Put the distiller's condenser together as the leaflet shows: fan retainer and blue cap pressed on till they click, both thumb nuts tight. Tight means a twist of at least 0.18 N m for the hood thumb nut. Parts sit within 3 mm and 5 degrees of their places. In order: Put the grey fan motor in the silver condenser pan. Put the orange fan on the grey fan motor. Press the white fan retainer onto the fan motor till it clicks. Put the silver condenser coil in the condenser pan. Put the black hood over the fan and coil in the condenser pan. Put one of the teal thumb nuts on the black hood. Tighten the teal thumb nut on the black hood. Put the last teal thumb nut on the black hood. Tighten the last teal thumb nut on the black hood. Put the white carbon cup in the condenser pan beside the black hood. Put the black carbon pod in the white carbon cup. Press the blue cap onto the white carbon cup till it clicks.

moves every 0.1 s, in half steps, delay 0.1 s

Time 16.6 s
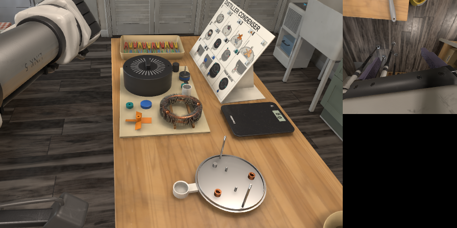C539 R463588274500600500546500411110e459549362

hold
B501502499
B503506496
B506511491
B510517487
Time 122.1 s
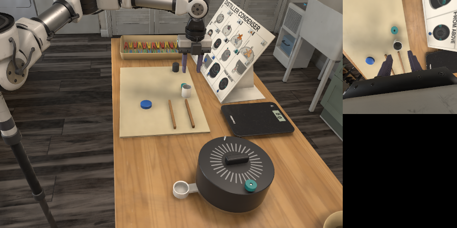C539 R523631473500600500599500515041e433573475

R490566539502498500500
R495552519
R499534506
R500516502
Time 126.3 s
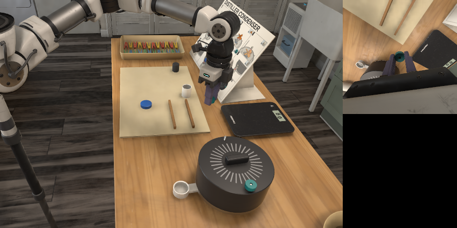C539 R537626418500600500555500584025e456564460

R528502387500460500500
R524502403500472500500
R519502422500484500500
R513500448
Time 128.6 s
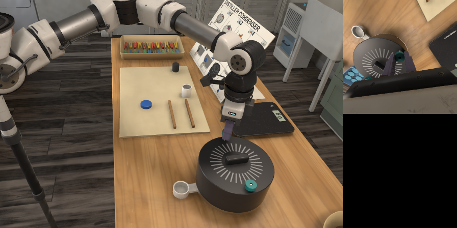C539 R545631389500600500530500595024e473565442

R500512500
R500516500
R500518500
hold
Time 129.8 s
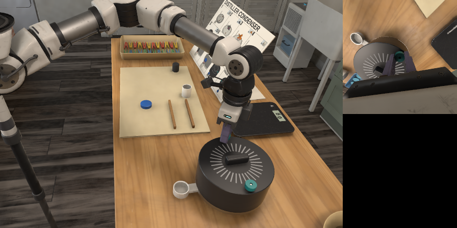C539 R545634389500600500551500586024e474567443

R500500498498612500500
R500500498500612500500
R500500498498612500500
R500500498498612500500
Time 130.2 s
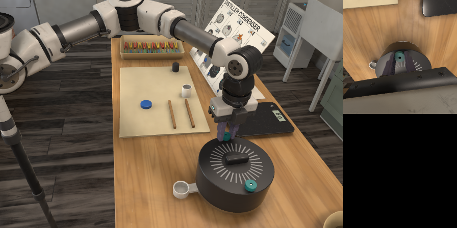C539 R545634389500600501598500520024e474570444

R500500500500612500500
R500500500500614500500
R500500500500614500500
R500500500500612500500
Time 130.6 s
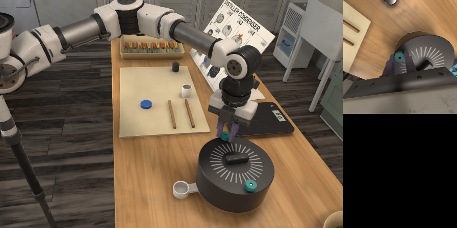C539 R544634389500600500580500440024e474573445

R500500500500612500500
R500500500500612500500
R500500500500612502500
R500500500500612502500
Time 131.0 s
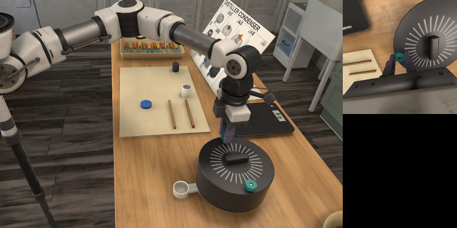C539 R544634390500600500510500400024e474576446

R500500500500604500500
R500500500500566500500
R500500500500524500500
hold
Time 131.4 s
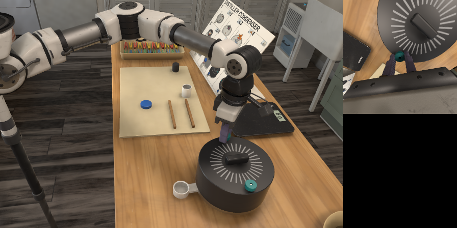C539 R544634390500600500452500413024e474578446

hold
R500500500500500500515
R500500500500500500510
hold
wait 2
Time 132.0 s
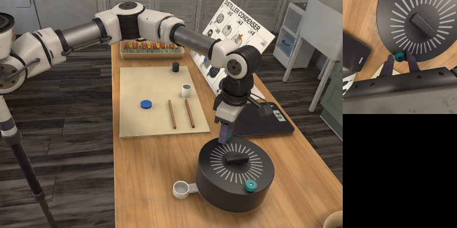C539 R544634390500600500451500413040e474578446

hold
hold
hold
R502500499500474500500
R502500499500428500500
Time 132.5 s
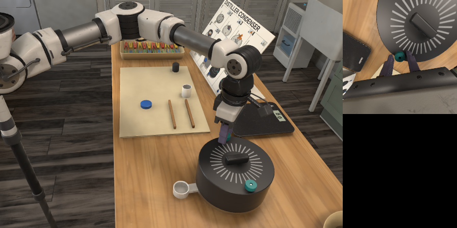C539 R544634390500600500453500412034e474578446

R500500498500394500500
R500500500500384500500
R500500500500384500500
R500500500500384500500
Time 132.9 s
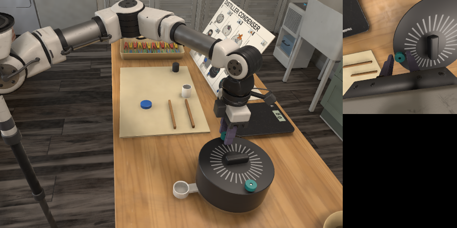C539 R545634390500600500527500404034e474576445

R500500500500382500500
R500500500500382500500
R500500500500382500500
R500498500500384500500
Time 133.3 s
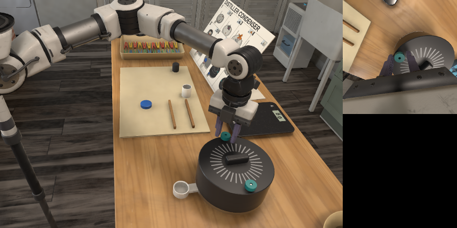C539 R545634390500600500591500459034e474573445

R500500500500384500500
R500500500500382500500
R500500500500382500500
R500500500500382500500
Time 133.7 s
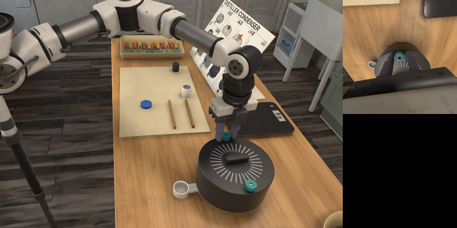C539 R545634390500600500590500544034e474570444

R500500500500384500500
R500500500500384500500
R500500500500382500500
R498500500502382500500
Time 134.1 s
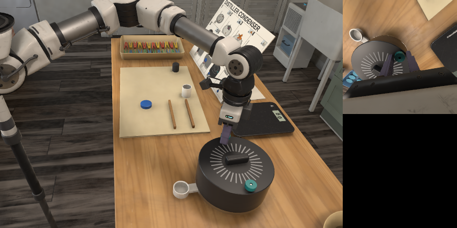C539 R545634389500600500524500597034e473567443

R500500500502384500500
R500500500500384500500
R500500502500382500500
R500500500500382500500e497484495
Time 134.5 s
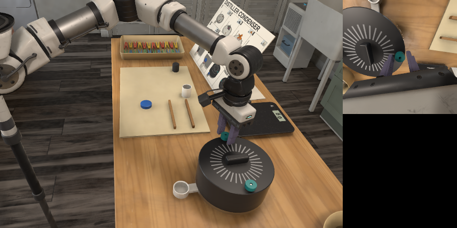C539 R545634389500600500441500581034e473562442

R500500500502382500500
R500500500502384500500e500498498
R500500500500384500500
R500500500500382500500e499490496
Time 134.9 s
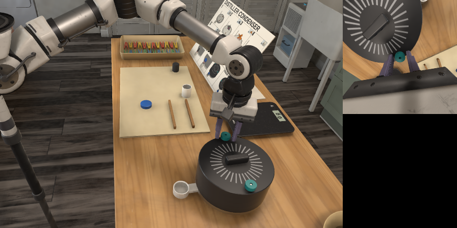C539 R545634389500600500400500507034e473559441

R500500500502408500465
R500500500500456500500
R500500500500488500500
hold
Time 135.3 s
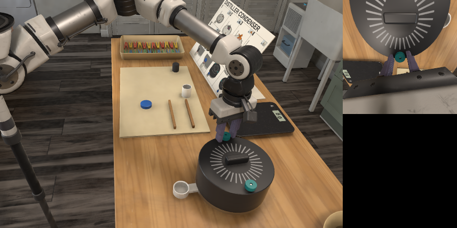C539 R545634390500600500411500455027e472557440

hold
hold
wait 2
R500500500500550500500
R500500500500598500500
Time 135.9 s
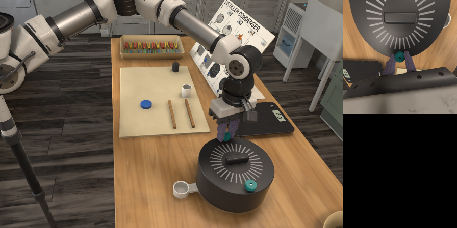C539 R545634389500600500409500459025e472557440

R500500500500614500500
R500500500500616500500
R500500500498616500500
R500500500498616500500
